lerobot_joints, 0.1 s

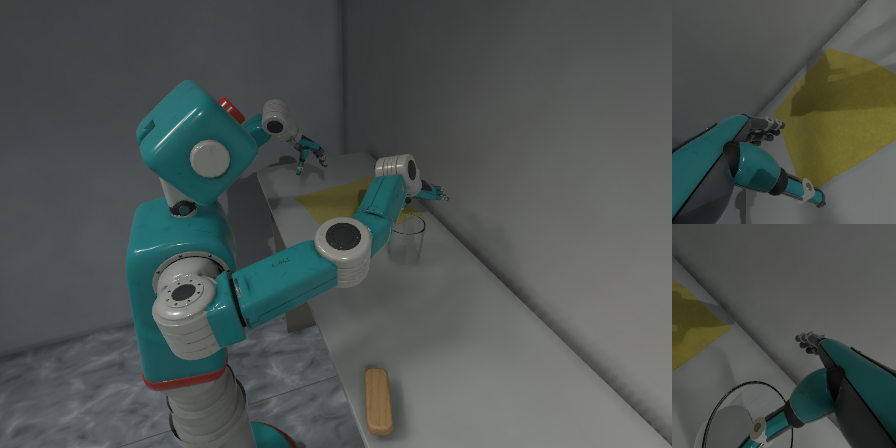R joints 105 -1 -75 47 64 -61 49, 517 71 120, 7 29 -95, 99 12 11, 63, tips 10 -25 70, 14 88 70, 3 88 71, -8 88 68, -21 83 54. L joints 64 77 -20 114 70 -98 40, 351 305 137, 0 0 -100, -96 -29 0, 63, tips 10 8 81, 14 -69 82, 3 -70 83, -8 -70 80, -19 -69 68. Torso joints 194. Camera 136 -535 546, 26 79 -56, 94 -33 -3
{"right_j1.pos": 104.7, "right_j2.pos": -1.3, "right_j3.pos": -75.3, "right_j4.pos": 47.3, "right_j5.pos": 64.4, "right_j6.pos": -61.4, "right_j7.pos": 48.6, "right_grip.pos": 100, "right_thumb_x.pos": 10.2, "right_thumb_y.pos": -24.6, "right_thumb_z.pos": 70.0, "right_index_x.pos": 13.9, "right_index_y.pos": 87.6, "right_index_z.pos": 70.2, "right_middle_x.pos": 2.5, "right_middle_y.pos": 88.1, "right_middle_z.pos": 70.8, "right_ring_x.pos": -8.4, "right_ring_y.pos": 88.3, "right_ring_z.pos": 68.1, "right_little_x.pos": -20.7, "right_little_y.pos": 83.5, "right_little_z.pos": 53.7, "left_j1.pos": 64.2, "left_j2.pos": 77.3, "left_j3.pos": -19.8, "left_j4.pos": 114.0, "left_j5.pos": 69.5, "left_j6.pos": -98.5, "left_j7.pos": 40.5, "left_grip.pos": 100, "left_thumb_x.pos": 9.9, "left_thumb_y.pos": 7.6, "left_thumb_z.pos": 81.3, "left_index_x.pos": 13.9, "left_index_y.pos": -69.4, "left_index_z.pos": 82.1, "left_middle_x.pos": 2.6, "left_middle_y.pos": -69.8, "left_middle_z.pos": 82.7, "left_ring_x.pos": -8.3, "left_ring_y.pos": -70.2, "left_ring_z.pos": 80.2, "left_little_x.pos": -18.6, "left_little_y.pos": -68.7, "left_little_z.pos": 67.6, "t1.pos": 193.9}

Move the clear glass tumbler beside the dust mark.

{"right_j1.pos": 105.1, "right_j2.pos": 1.7, "right_j3.pos": -75.9, "right_j4.pos": 53.9, "right_j5.pos": 65.3, "right_j6.pos": -64.8, "right_j7.pos": 43.7, "right_grip.pos": 100, "right_thumb_x.pos": 9.3, "right_thumb_y.pos": -24.0, "right_thumb_z.pos": 70.5, "right_index_x.pos": 13.8, "right_index_y.pos": 87.7, "right_index_z.pos": 70.2, "right_middle_x.pos": 2.6, "right_middle_y.pos": 88.1, "right_middle_z.pos": 70.7, "right_ring_x.pos": -8.3, "right_ring_y.pos": 88.3, "right_ring_z.pos": 68.0, "right_little_x.pos": -20.6, "right_little_y.pos": 83.6, "right_little_z.pos": 53.8, "left_j1.pos": 64.1, "left_j2.pos": 77.3, "left_j3.pos": -19.8, "left_j4.pos": 114.1, "left_j5.pos": 69.5, "left_j6.pos": -98.4, "left_j7.pos": 40.5, "left_grip.pos": 100, "left_thumb_x.pos": 9.9, "left_thumb_y.pos": 7.6, "left_thumb_z.pos": 81.3, "left_index_x.pos": 13.9, "left_index_y.pos": -69.4, "left_index_z.pos": 82.1, "left_middle_x.pos": 2.6, "left_middle_y.pos": -69.7, "left_middle_z.pos": 82.7, "left_ring_x.pos": -8.3, "left_ring_y.pos": -70.2, "left_ring_z.pos": 80.2, "left_little_x.pos": -18.6, "left_little_y.pos": -68.6, "left_little_z.pos": 67.6, "t1.pos": 194.2}
